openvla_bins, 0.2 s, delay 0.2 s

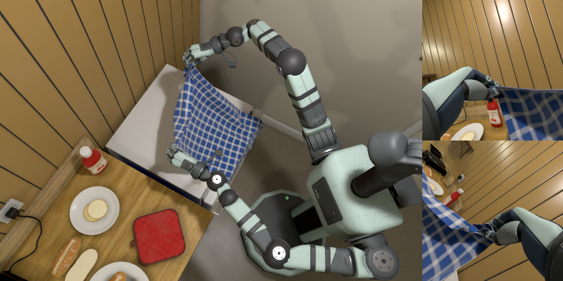R -80 -285 1209, -51 41 76, -83 1 -56, 0, tips 13 36 103, 18 49 105, 3 48 105, -11 44 103. L -137 25 1135, -52 -46 72, 72 22 66, 0, tips 12 -40 104, 21 -44 106, 4 -37 104, -11 -38 102. Camera 1417, 5 -39 -92

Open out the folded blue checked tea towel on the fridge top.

156 129 123 116 147 144 0 128 128 128 128 128 128 128 128 128 128 128 128 145 126 119 126 132 141 2 128 128 128 128 128 128 128 128 128 128 128 128
